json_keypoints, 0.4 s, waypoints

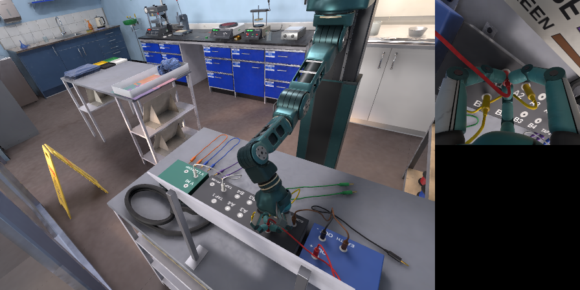R 699 61 889, 21 -1 -98, 13 -99 4, 8, tips 0 -12 136, 9 5 135, -12 7 136. Base. Camera 1043 224 1503, -59 -54 -60, -59 79 -12
{"arm": {"points": [673.2, 62.6, 1006.1, 697.0, 74.7, 888.3, 700.6, 47.0, 889.5], "thumb": [0.0, -11.9, 135.9], "index": [9.2, 5.3, 135.2], "middle": [-12.4, 7.2, 135.7]}, "base": [0.0, 0.0, 0.000]}

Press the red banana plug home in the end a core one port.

{"arm": {"points": [673.8, 63.2, 1009.0, 697.5, 71.0, 891.1, 700.1, 51.1, 892.1], "thumb": [0.0, 3.1, 125.1], "index": [-9.1, -5.3, 119.2], "middle": [8.6, -4.8, 118.5]}}
